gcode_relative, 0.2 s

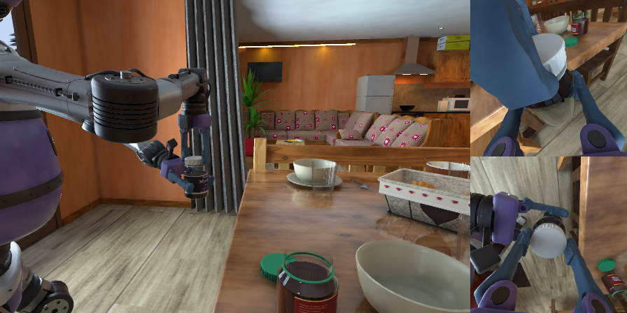R 481 -311 160, 0 0 -100, 36 -93 0, 57. L 484 -324 86, 26 -91 -31, -96 -28 0, 72. Camera 119 -955 317, 60 77 -21, 79 -62 0

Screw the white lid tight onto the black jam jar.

T1 G91 G1 X0.0 Y0.0 Z0.0 A0.0 B0.0 C0.0 S47.4
T2 G91 G1 X-0.8 Y0.4 Z0.1 A0.0 B0.0 C0.0 S61.9
